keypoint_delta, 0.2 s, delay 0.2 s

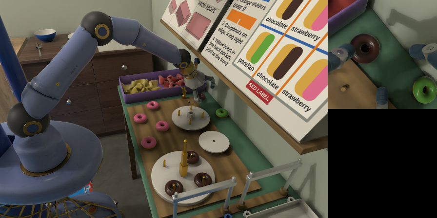R 180 551 895, 45 81 38, 64 0 -77, 79, tips 0 -48 147, 41 24 146, -41 24 146. Base. Camera 619, 0 59 81, 100 0 0

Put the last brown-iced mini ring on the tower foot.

R510508519496499505499504496i500500500m500500500
